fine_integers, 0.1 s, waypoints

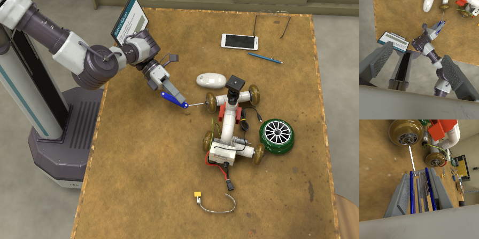R 558 -220 849, 72 -58 -37, 12 -43 90, 36. L 510 -70 1290, 0 0 -100, 0 -100 0, 104. Camera 629 -891 1896, -6 50 -86, 100 8 -2
55817,-21958,84896,19277,6286,7513,3635,50985,-7043,129020,-31394,11,35,10400

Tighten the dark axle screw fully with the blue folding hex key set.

55830,-21834,84934,19230,6287,7546,6,50957,-7050,129024,-31406,8,18,10400
